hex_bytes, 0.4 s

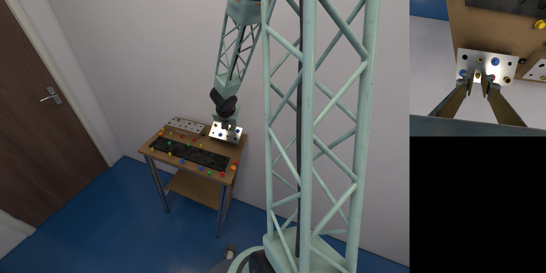R 153 529 736, 23 82 53, -92 0 40, 22. Base. Head -21 39. Camera 1523, 0 63 78, 100 0 0

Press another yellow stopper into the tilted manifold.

8498386F77F9876807DF6800800800800800
